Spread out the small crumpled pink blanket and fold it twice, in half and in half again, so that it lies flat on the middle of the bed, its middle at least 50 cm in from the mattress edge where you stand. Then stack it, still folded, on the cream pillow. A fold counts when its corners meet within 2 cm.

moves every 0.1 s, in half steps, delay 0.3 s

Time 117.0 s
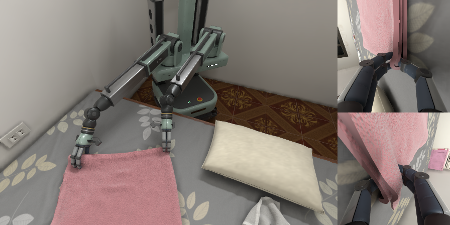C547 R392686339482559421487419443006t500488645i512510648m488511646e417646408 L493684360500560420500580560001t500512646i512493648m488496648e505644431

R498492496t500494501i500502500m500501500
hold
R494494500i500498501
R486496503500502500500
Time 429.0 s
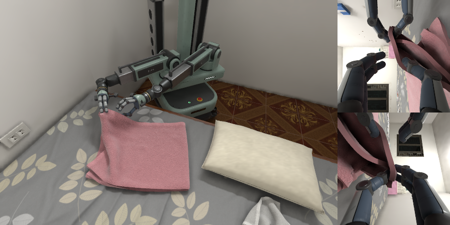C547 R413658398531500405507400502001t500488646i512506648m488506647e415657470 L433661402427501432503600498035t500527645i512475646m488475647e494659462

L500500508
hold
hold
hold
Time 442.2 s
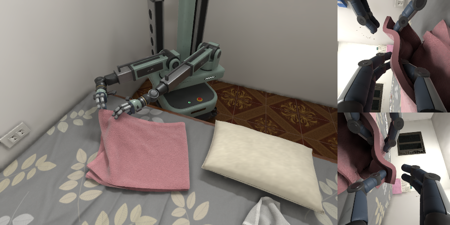C547 R410657402531500405497400499032t500475646i512524646m488524647e412656473 L428664395427501432496600506000t500508646i512491648m488493647e489662456

R502490490498500504500m500499500
R502490490498500504500t500505500i500495500m500495500
R502492492
R500494494t500505500m500495500
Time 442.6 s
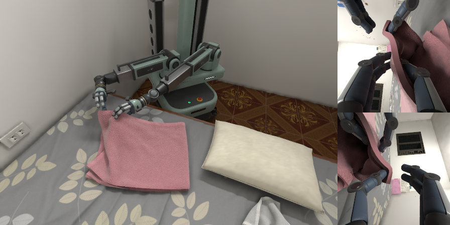C547 R410655401531500405498400499031t500476645i512524646m488524646e412654472 L428664395427501432496600506000t500508646i512491648m488493647e489662456

R500496496500500502500t500505500i500495500m500495500
Rt500505500i500496500m500495500
R500500498t500505500i500496500m500495500
R500502500t500505500i500495500m500495500
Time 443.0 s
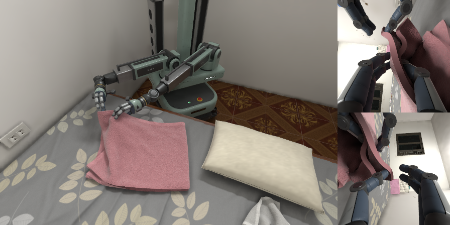C547 R410654399531500405500400500021t500481645i512519646m488519646e412654471 L428664395427501432496600506000t500508646i512491648m488493647e489662456

R500504500t500505500m500495500
R500504500t500505500i500495500m500495500
R500504500t500505500i500495500m500495500
R500504500t500505500i500495500m500495500
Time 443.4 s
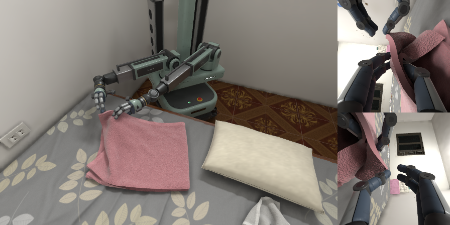C547 R409655399531500405500400500012t500486645i512515646m488514647e412654471 L428664395427501432496600506000t500508646i512491648m488493647e489662456

Rt500505500i500495500m500495500
R500502500t500505500i500495500m500495500
Rt500505500i500495500m500495500
R502500500t500505500i500495500m500495500
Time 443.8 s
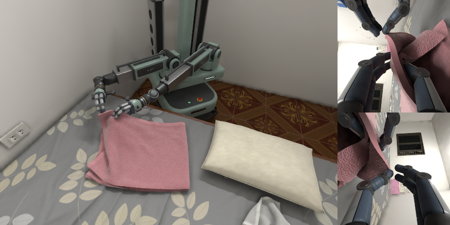C547 R409656399531500405500400500000t500492646i512510647m488508647e412655471 L428664395427501432496600506000t500508646i512491648m488493647e489662456

Ri500494500m500495500
Rt500504498i500497499m500496498
Rt500509496i500494497m500493497
Rt500512494i500491495m500490495
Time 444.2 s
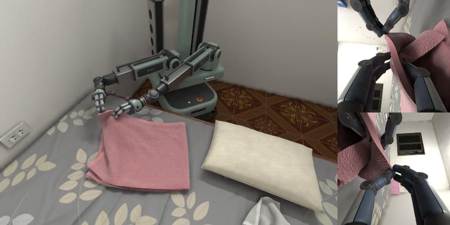C547 R409656399531500405500400500000t500496647i512505647m488505648e412655471 L428664395427501432496600506000t500508646i512491648m488493647e489662456

Rt500513494i500490496m500489496
hold
Ri500491496
Rm500490495
hold
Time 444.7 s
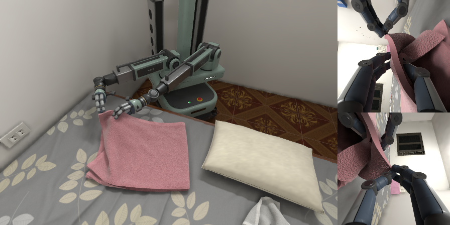C547 R409656399531500405500400500000t500497646i512503647m488503648e412655471 L428664395427501432496600506000t500508646i512491648m488493647e489662456

hold
Rt500498499i500501499m500502499
hold
Rm500501499
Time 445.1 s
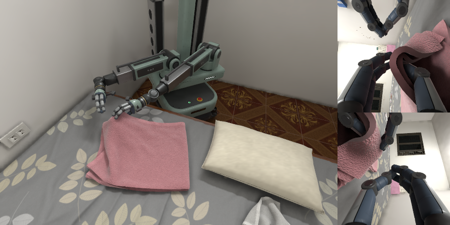C547 R409656399531500405500400500000t500497646i512503647m488502647e412655471 L428664395427501432496600506000t500508646i512491648m488493647e489662456

hold
Rt500502499i500498499m500498499
hold
Rm500498499
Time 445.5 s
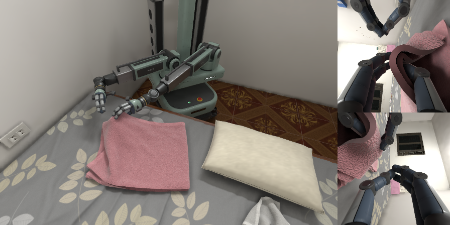C547 R409656399531500405500400500000t500495645i512504646m488504647e412655471 L428664395427501432496600506000t500508646i512491648m488493647e489662456

Rt500502499
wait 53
R496498502508502502500 L504488498
R490500504516506505500 L506480496
R486500505524508507500 L510474496
R486502505526508509500 L510472496
R486502505526508509500 L512472495
R488504505526508507500 L512472493
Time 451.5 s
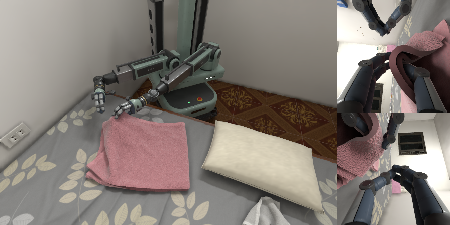C547 R408657399529506405502400494000t500495645i512504646m488504646e412652471 L428662395427501432496600506000t500508646i512491648m488493647e489660455

R492508502528510507500 L514476493
R498516498530512507500 L518478491
R502520496532514508500 L520480491
R504522494532514506500 L521480489
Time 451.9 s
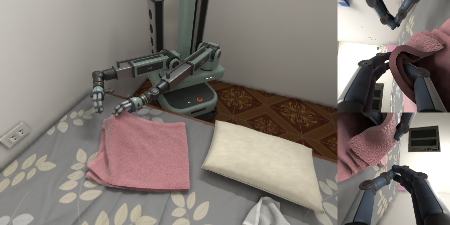C547 R406658400525520405505402480000t500495645i512504646m488504646e412647471 L430659394427501432496600506000t500508646i512491648m488493647e490657455

R504522494532514506500 L521480489
R504524494532514504500 L521480489
R504522494532514504500 L521482489
R504522494532514504500 L521482489
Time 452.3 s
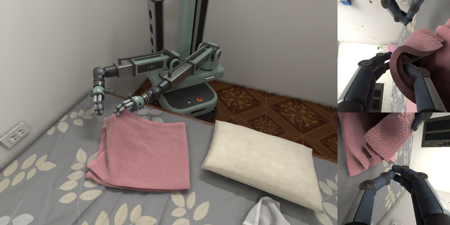C547 R405662400517539409507408462000t500495645i512504646m488504646e416641469 L433656393427501432496600506000t500508646i512491648m488493647e493654454

R502524494532514504500 L521482489
R502522494530514503500 L519482489
R502514496522510501500 L514486493
hold
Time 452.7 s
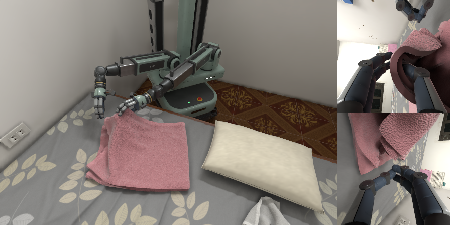C547 R406667399507557419505418443000t500495645i512504646m488504646e421636463 L436652391427501432496600506000t500508646i512491648m488493647e497652452

hold
hold
hold
hold
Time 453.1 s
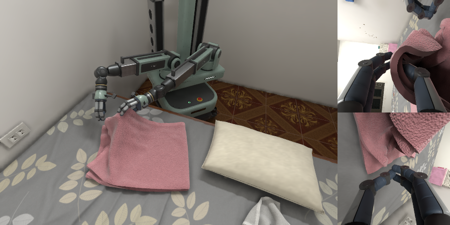C547 R405670398503567426502426433000t500495645i512504646m488504646e422634460 L438651389427501432496600506000t500508646i512491648m488493647e498650451

hold
hold
hold
hold
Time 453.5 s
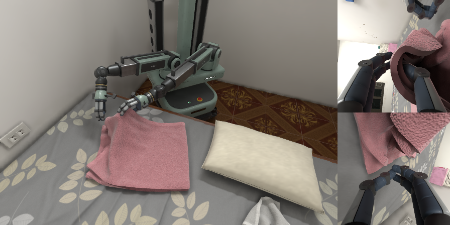C547 R405670398503567426502426433000t500495645i512504646m488504646e422634460 L439651389427501432496600506000t500508646i512491648m488493647e498650451

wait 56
R487498483496500500500
R472498465492502500500
R462496454490504500500
R460496452490504500500
R460494450488504501500
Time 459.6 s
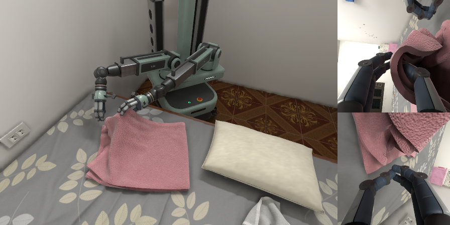C547 R403670396503565424502424435000t500495645i512504646m488504646e420634458 L439651389427501432496600506000t500508646i512491648m488493647e498650451

R461496448488504501500
R471498435488504501500
R482500423490506500500
R490502414490506500500
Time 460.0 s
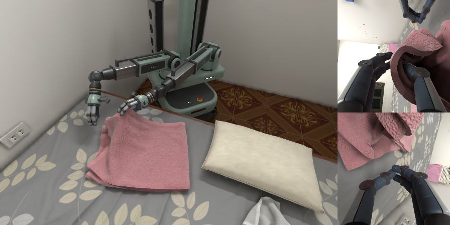C547 R397670388501561421501421439000t500495645i512504646m488504646e416636454 L438651389427501432496600506000t500508646i512491648m488493647e498650451

R494502410490506500500
R494502410490504500500
R496504408490504500500
R496502410490504500500
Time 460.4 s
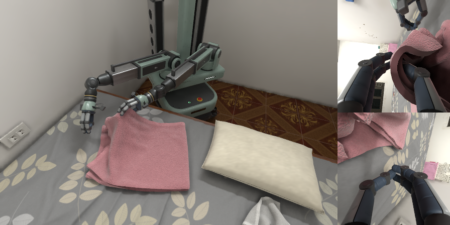C547 R393670373498556417499417444000t500495645i512504646m488504646e412639441 L439651389427501432496600506000t500508646i512491648m488493647e498650451

R496502410490506500500
R496502410490506502500
R496504414490506502500
R497500440
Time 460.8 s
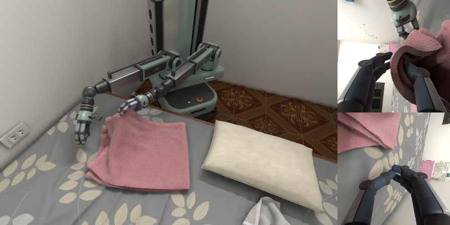C547 R392671359497552414498414448000t500495645i512504646m488504646e411641432 L438651389427501432496600506000t500508646i512491648m488493647e498650451

R499498470
hold
hold
hold
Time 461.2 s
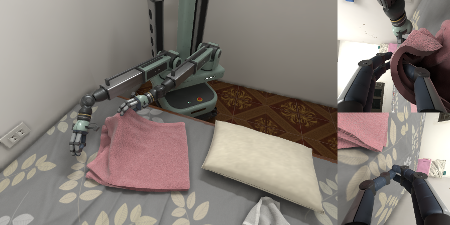C547 R391672346494547412497412453000t500495645i512504646m488504646e411644419 L438651389427501432496600506000t500508646i512491648m488493647e498650451

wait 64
R512500491500498500500 L509500488
R521504485502496500500 L515502475
R529508479502494500500 L520506467
R531510476502494500500 L522506465
R531510476502494500500 L522506465
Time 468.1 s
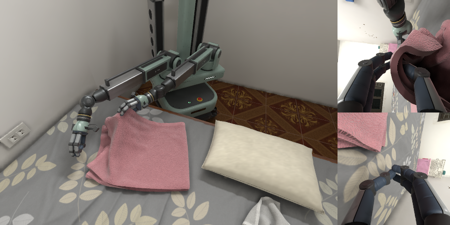C547 R392672345494547412497412453000t500495645i512504646m488504646e412644418 L439651388427501432496600506000t500508646i512491648m488493647e499651450

R531508478504494500500 L522506465
R531508478504494500500 L522506463
R531508478504494500500 L522506463
R531514480502494500500 L522506463
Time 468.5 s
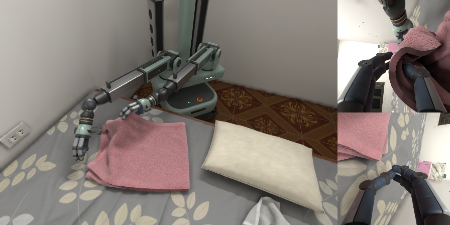C547 R397674341497549413499413451000t500495645i512504646m488504646e414645414 L442652382427501432496600506000t500508646i512491648m488493647e502652444

R531520484500494500500 L522506467
R531524486500494500500 L515504477
R529524487500494500500 L508502490
R522522491
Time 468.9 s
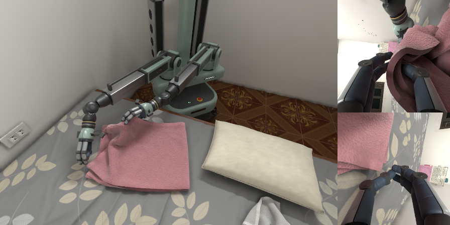C547 R403676337500550414500414450000t500495645i512504646m488504646e417647411 L446654376427501432496600506000t500508646i512491648m488493647e504653438

R512520493
R506518498 L502496500
R502516498t500508498i500494499m500493499
R498510494498504500500t500512496i500492497m500490497
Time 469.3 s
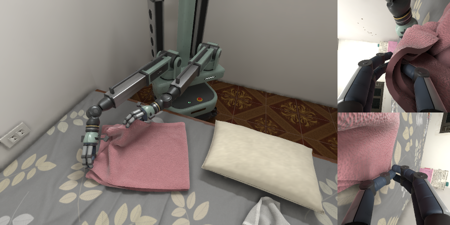C547 R407680335503550414502414450000t500495645i512504646m488504646e419650409 L447655374427501432496600506000t500508646i512491648m488493647e505654437

R491504488496506500500t500513495i500491497m500489496
R489502483496508500500
R487500483496510500500t500511495
R487500481496510500500
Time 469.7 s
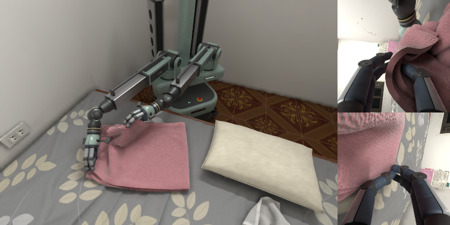C547 R407684335503550414502413450000t500497645i512503647m488503647e419653409 L448654374427501432496600506000t500508646i512491648m488493647e505653437

R487500483496510500500
R487500481496510500500
R489500481496510500500
R489500481496510500500
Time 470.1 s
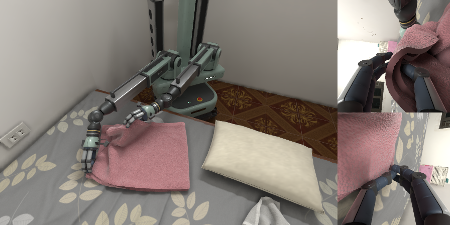C547 R405684332498548412499412452000t500498646i512503647m488503647e420654406 L448654374427501432496600506000t500508646i512491648m488493647e505653437

R489502481496510502500
R489502481496510502500
R489502481496510502500
R491502480496510500500i500491496
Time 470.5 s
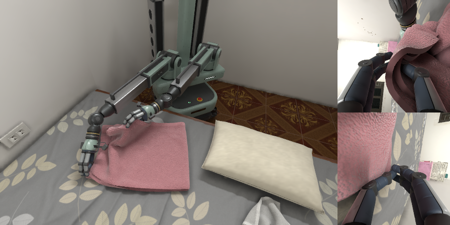C547 R403685328493546412496411454000t500498646i512503647m488503647e420656404 L448654374427501432496600506000t500508646i512491648m488493647e505653437

R491502482496510500500
R493502482494510500500
R495500482494510500500
R495502480494510502500
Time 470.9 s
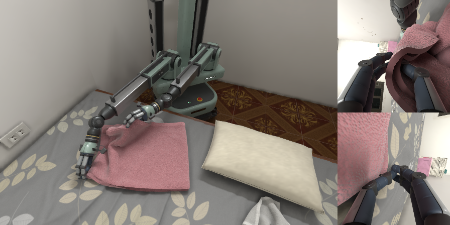C547 R400685325487544411494410456000t500498646i512503647m488503647e421657400 L448654374427501432496600506000t500508646i512491648m488493647e505653437

R495500482496510502500
R495490488
R498478496496504500500
R500466502
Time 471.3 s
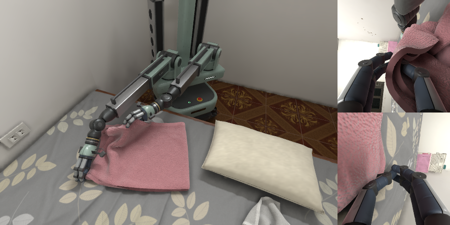C547 R399685322482542411492409459000t500498646i512503647m488503647e422658398 L448654374427501432496600506000t500508646i512491648m488493647e505653437

R500460508496500500500
R491458528498496500500
R480462547502494500500
R471466563504492500500
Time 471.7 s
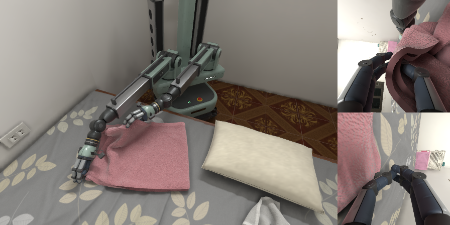C547 R398683321479541411491409460000t500498646i512503647m488503647e423657397 L448655374427501432496600506000t500508646i512491648m488493647e505654437

R469468568506490500500
R467466570506490500500t500497500i500501500m500501500
R469468566504490500500t500496500m500502500
R478478545
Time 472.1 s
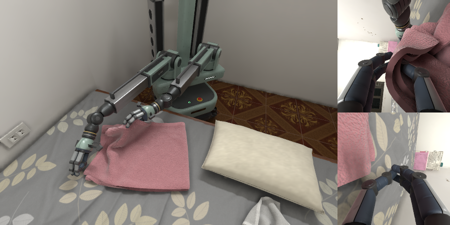C547 R395676329483542411492409459000t500498646i512503647m488503647e418650406 L448654374427501432496600506000t500508646i512491648m488493647e505653437

R489486523502496500500m500501499
R498494506t500500499m500500499
Rt500501499i500499499m500499499
Rt500502499
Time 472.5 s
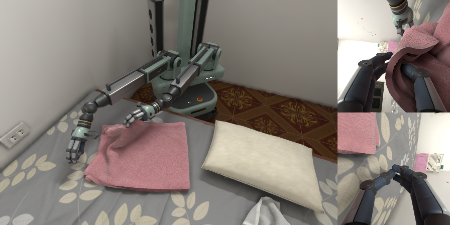C547 R390672339487543411494410457000t500495646i512504647m488504647e413646414 L448654374427501432496600506000t500508646i512491648m488493647e505653437

Rt500502499i500498499m500498499
Rt500503499
hold
hold
Rt500502499
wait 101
R504494532504498500500 L500494500
R505492564508496500500 L500492500
R506490588512494499500 L502488502
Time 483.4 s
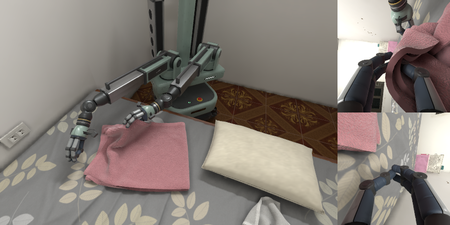C547 R390672339488544411494410456000t500496645i512504646m488504646e413646414 L448654374427501432496600506000t500508646i512491648m488493647e505653437

R507492594514492497500 L502488502
R509492594514492497500 L502488504
R509492594514492499500 L500488504
R509492594516494499500 L498488508
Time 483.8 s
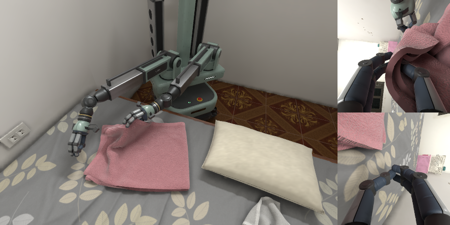C547 R391671348489547413495412453000t500496645i512504646m488504646e413644421 L447654374427501432496600506000t500508646i512491648m488493647e505653437

R507492594516494499500 L497488512
R509490594514492499500 L497490514
R508492590514492499500 L497490516
R514494577514494499500 L497490516
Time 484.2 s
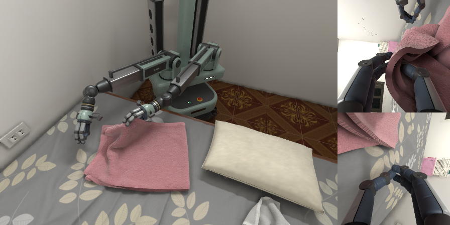C547 R392670366494556417496417444000t500496645i512504646m488504646e413638436 L447652375427501432496600506000t500508646i512491648m488493647e505651438

R519496565514496499500 L495490516
R525500555512496499500 L495490516
R524500551512496499500 L495490516
R524500551512496499500 L497490516
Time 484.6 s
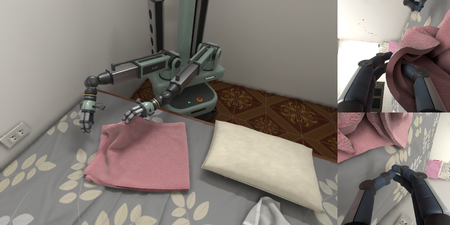C547 R394670381497562422498422438000t500496645i512504646m488504646e414635447 L447651377427501432496600506000t500508646i512491648m488493647e504650441

R524498547512496499500 L497492516
R518498533
R511498517
R504498506502498500500 L500496502
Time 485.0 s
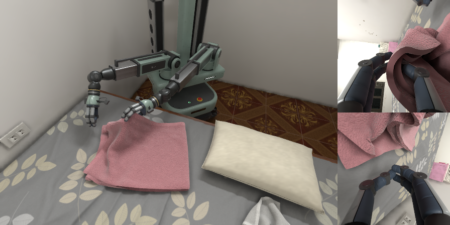C547 R398670389499567426499426433000t500496645i512504646m488504646e417634451 L446649380427501432496600506000t500508646i512491648m488493647e504649443

hold
hold
hold
hold
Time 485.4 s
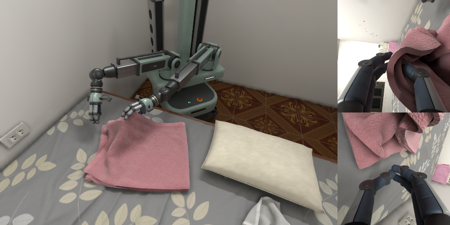C547 R400670393500569428500428431000t500496645i512504646m488504646e418632454 L445649381427501432496600506000t500508646i512491648m488493647e503649444

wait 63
R514508493502500500500
R525516487506498500500
R535524480508496500500
R539524480508496502500
R539526480508496502500
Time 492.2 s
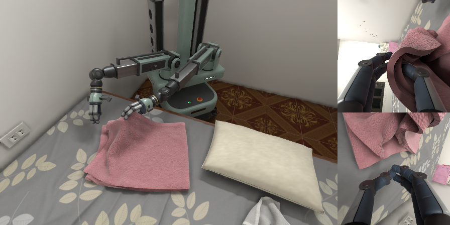C547 R401671393500570429500429430000t500496645i512504646m488504646e419633453 L445649381427501432496600506000t500508646i512491648m488493647e503649444

R537524482506496500500
R527526487
R520526491502498500500
R512526493
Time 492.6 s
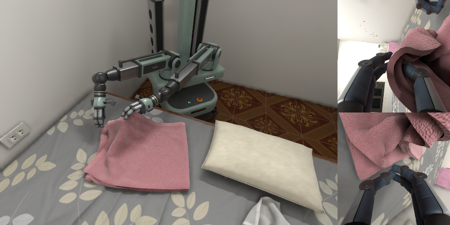C547 R407676389502573432502432427000t500496645i512504646m488504646e424635448 L445649381427501432496600506000t500508646i512491648m488493647e503649444

R508526496
R506522498t500508499i500495499m500493499
R504520500t500511496i500492497m500490497
R500518500t500513495i500491496m500489496
